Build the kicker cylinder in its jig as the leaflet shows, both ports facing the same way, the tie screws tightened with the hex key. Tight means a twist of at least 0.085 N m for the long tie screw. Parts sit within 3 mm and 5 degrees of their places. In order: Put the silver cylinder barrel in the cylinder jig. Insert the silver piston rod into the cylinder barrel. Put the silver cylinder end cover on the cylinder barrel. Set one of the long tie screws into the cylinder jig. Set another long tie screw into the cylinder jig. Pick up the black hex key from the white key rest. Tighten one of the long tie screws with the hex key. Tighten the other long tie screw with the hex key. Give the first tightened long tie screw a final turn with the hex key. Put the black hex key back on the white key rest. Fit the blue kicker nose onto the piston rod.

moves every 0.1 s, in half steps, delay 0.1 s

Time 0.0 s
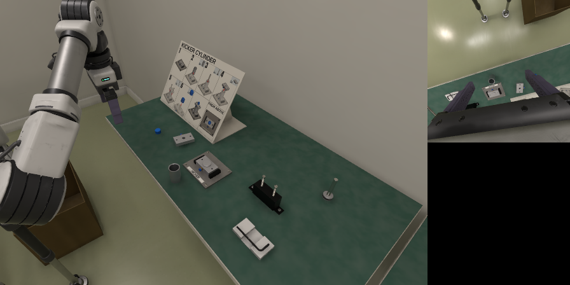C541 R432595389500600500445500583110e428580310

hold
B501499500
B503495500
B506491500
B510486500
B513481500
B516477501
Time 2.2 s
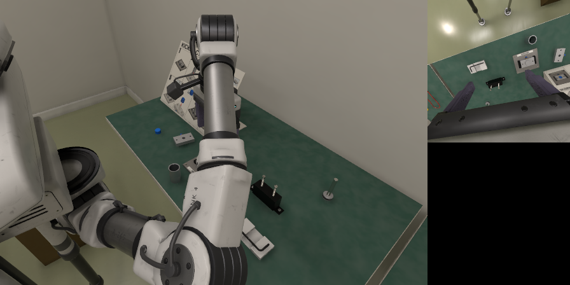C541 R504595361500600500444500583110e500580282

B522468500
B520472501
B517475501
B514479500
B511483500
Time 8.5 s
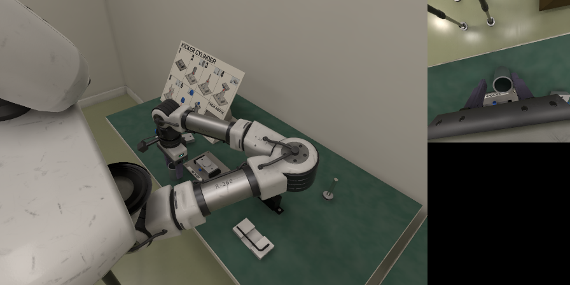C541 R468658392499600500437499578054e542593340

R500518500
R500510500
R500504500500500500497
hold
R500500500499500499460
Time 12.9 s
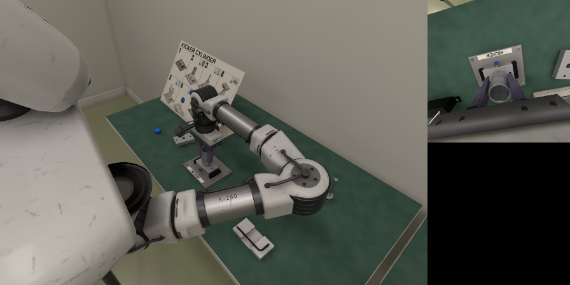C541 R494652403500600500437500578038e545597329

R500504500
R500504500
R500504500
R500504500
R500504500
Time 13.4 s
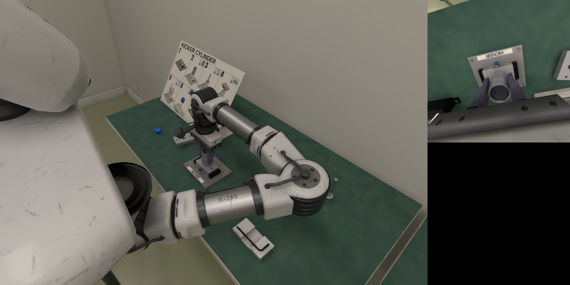C541 R494653403500600500437500578038e545598329

R500504500
R500504500
R500506500
hold
R499504499
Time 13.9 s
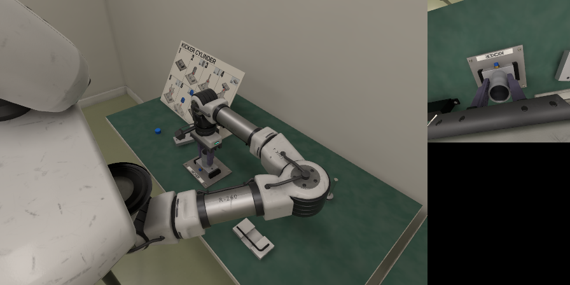C541 R494655403500600500437500578038e545598329

R497504500
R499506499500500500500
hold
R500500500
hold
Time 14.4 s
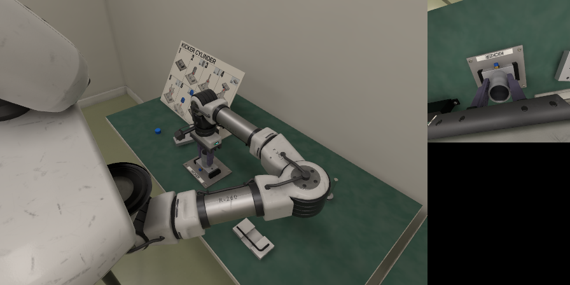C541 R494655403500600500437500578038e545599328

hold
hold
hold
hold
R499500501500500500523
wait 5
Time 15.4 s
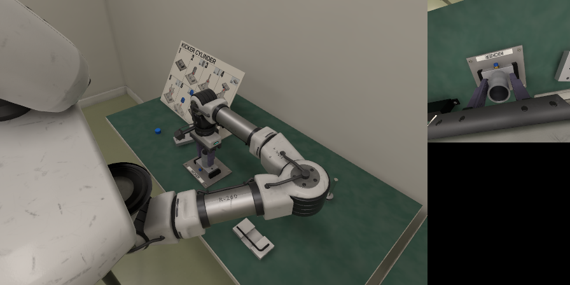C541 R494655403500600500437500578054e545598329

hold
hold
R500488497
R500474497
R503460500
R501448501
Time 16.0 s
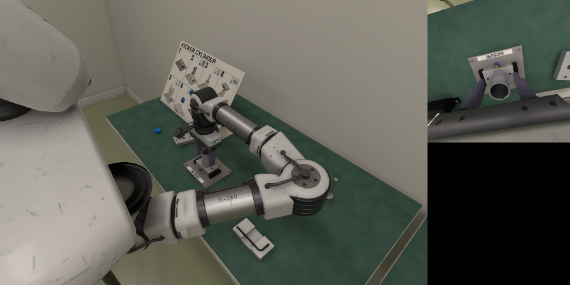C541 R494652403500600500437500578061e545597328

R503436500
R506428500
R523438495500504500500
R540456490500510500497
R560476481500514500500
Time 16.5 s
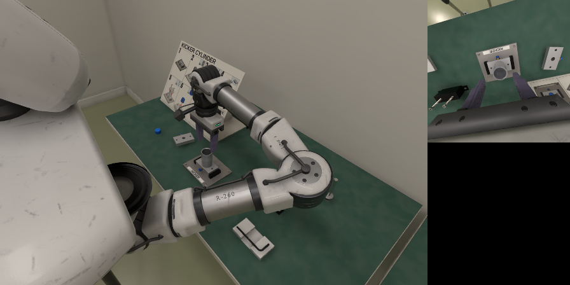C541 R496635403500600500438500578061e543590326

R575490478500516500500
R583498476500516500500
R584500475499518499500
R583500476499518499500
R581502478500518500496e495502457
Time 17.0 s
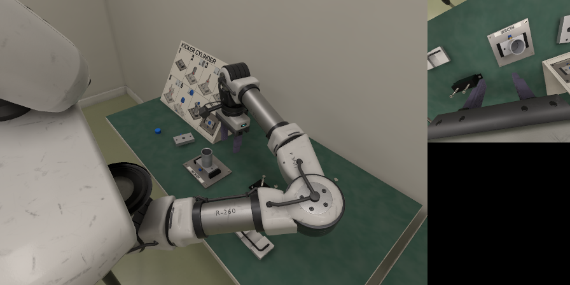C541 R516632397500600500450500587058e544592312

R581502478500516500500e487476454
R581502478500516500500e487476460
R581500475499518499500e492494466
R581502475500518497500e495504472
R584500478501518499500
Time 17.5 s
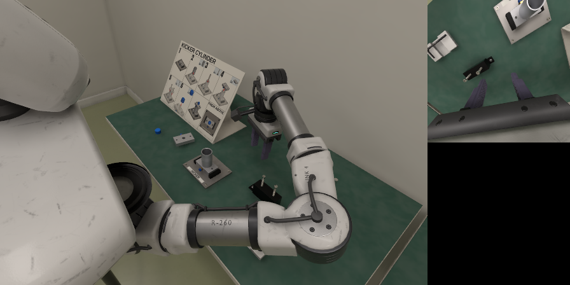C541 R538632390499600500465500594054e542590301

R584498481500516500496
R584498478500518500500
R583498476499518499495
R584498475499516499500
R584498478501516499500
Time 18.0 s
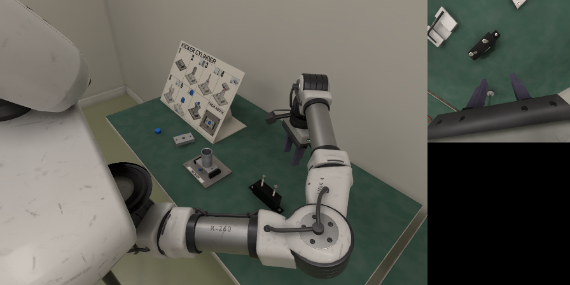C541 R561632384499600500481500598049e541591298

R583500476501518499500
R581500475499518499497
R581502475499518499500
R577506476500516500497
R558520483501510499500
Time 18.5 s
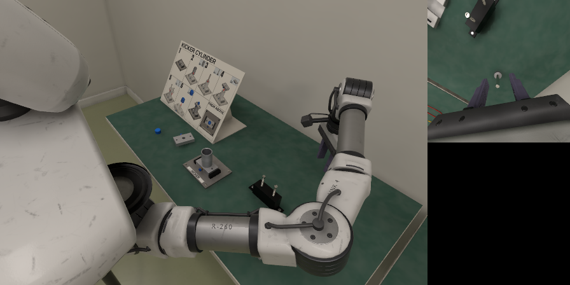C541 R584632377500600500498500600046e542592299

R538532491500504497500
R524532496
R513526499
R504516499500500500500
R501504499500500500497
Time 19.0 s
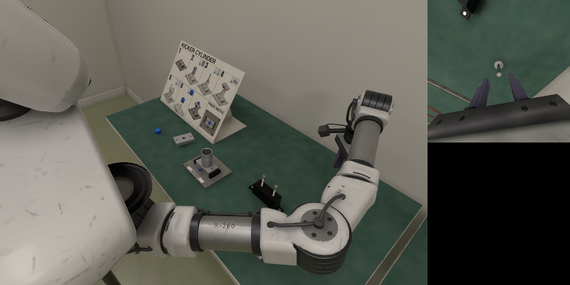C541 R594639375500600500502500600043e543596301

hold
hold
hold
hold
hold
R500506500
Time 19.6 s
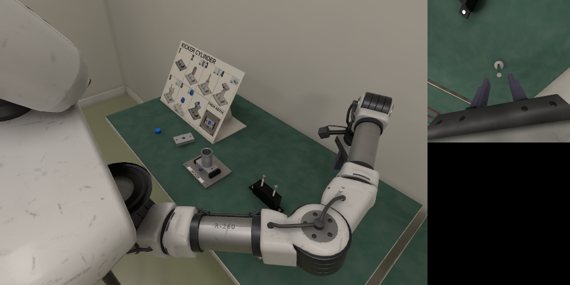C541 R594639374500600500502500600040e543596301

R501514501500500500495
R500520503
R499524501500500500495
R499532501
R500536503500500500496
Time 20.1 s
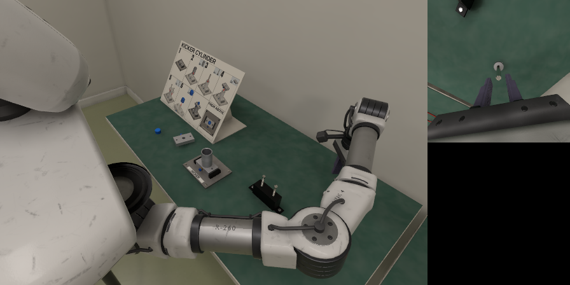C541 R594644375500600500502500600030e544598301

R500532503
R500526503
R499518501
R499512501
R500506500
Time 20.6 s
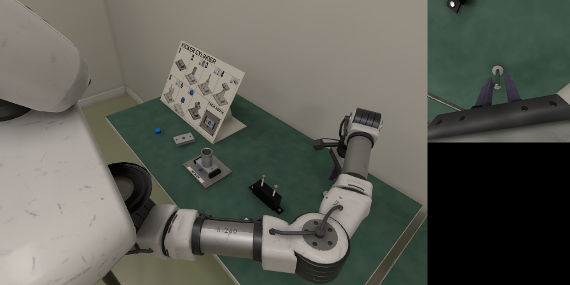C541 R594651375500600500502500600026e544602300

hold
R500500500500500500493
hold
hold
hold
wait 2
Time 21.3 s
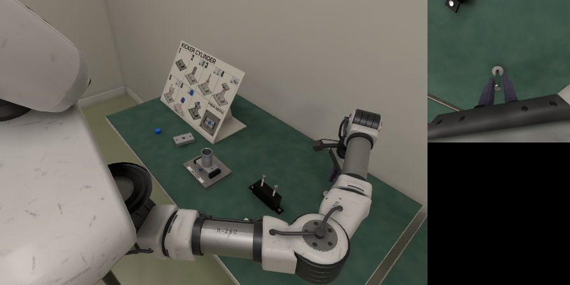C541 R594652375500600500502500600019e544602300

R500500500500500500495
hold
R500500500500500500487
hold
hold
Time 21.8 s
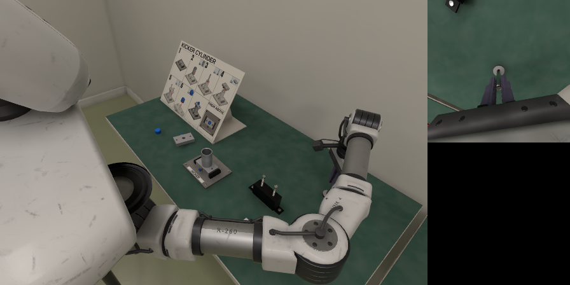C541 R594652375500600500502500600012e544602300

hold
R500486500
R500472500
R497456500
R496442501
R494426500
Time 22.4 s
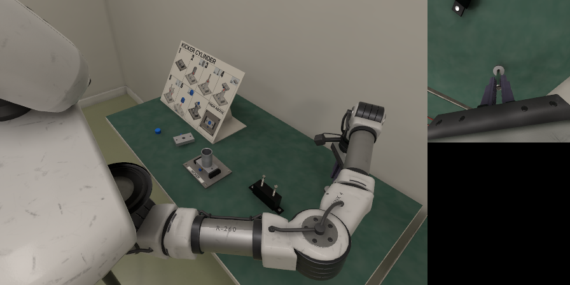C541 R594645375500600500502500600011e544599301

R493416498
R490416498
R484424504
R469440511
R449458516
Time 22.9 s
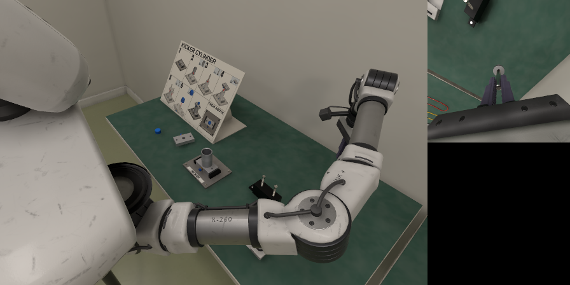C541 R590624376500600500502500600011e542589303

R430478520
R420492524
R415498527
R412500526
R412500526
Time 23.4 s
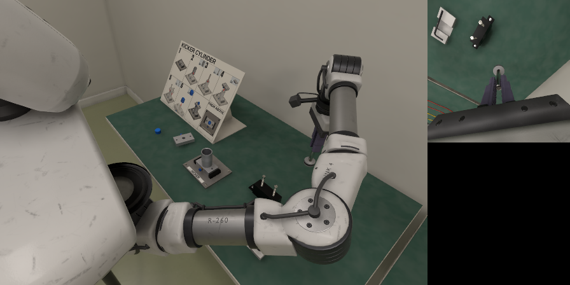C541 R570620382501600500502500600011e540584300

R412500526
R412500526
R413502525
R412502526
R412500526
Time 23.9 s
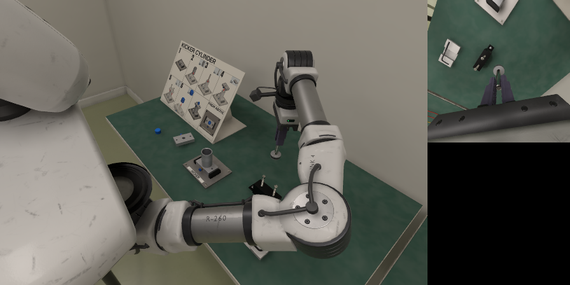C541 R546620389501600500502500600011e539582301

R412498524
R412498521
R413496522e494476528
R416498525e496480534
R415498527e509506547
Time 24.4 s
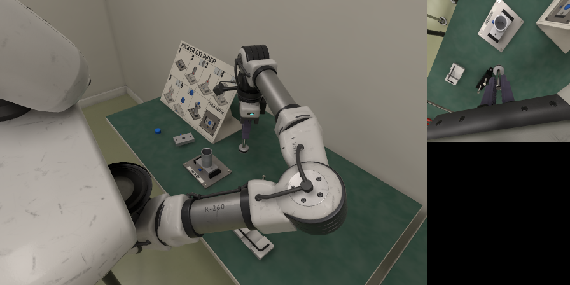C541 R522619395501600500502500600011e538577307

R413500525e509510553
R413502525
R416502525e499496557
R434512521e507518554
R459522515e509524538
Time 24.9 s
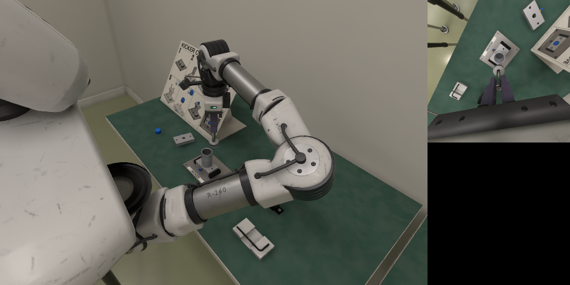C541 R499620402501600500502500600011e539576321

R480528508
R491526503
R497516500
R500506500
hold
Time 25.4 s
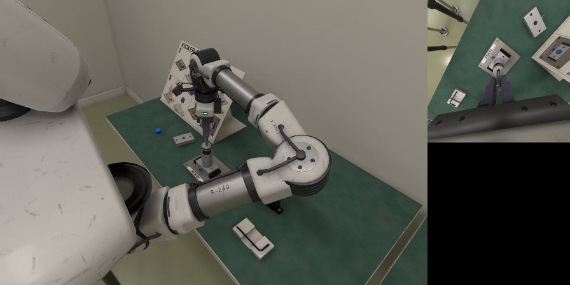C541 R495626404500600500502500600011e540580327

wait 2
R499504499
R499508499
R500510500
R500510500
R500510500
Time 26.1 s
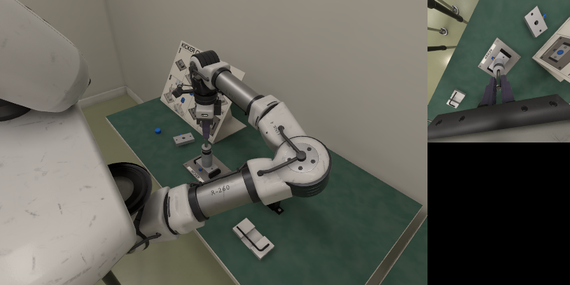C541 R495628404500600500502500600011e540581327

R500508500
R500506500
R500506500
R500508500
R499508501
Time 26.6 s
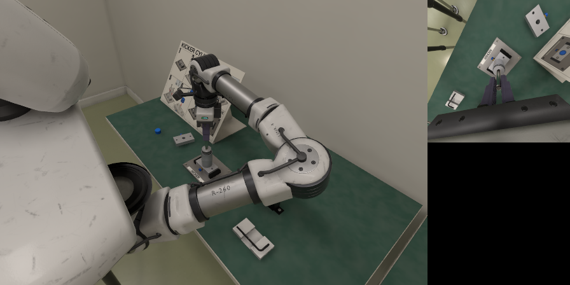C541 R495630404500600500502500600011e541582327

R499508501
R500508500
R500508500
R500510500
R499512499
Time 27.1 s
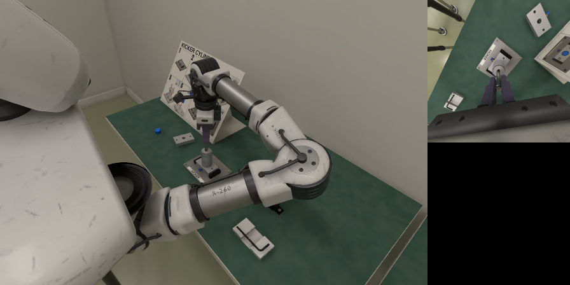C541 R495632404500600500502500600011e541583327

R499510499
R500510500
R500510500
R500510500
R500512500
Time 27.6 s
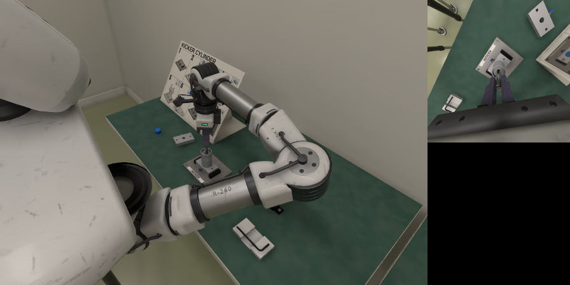C541 R495636404500600500502500600011e542584327

R499512499
R499510499
R500510500
R500512500
R500512500
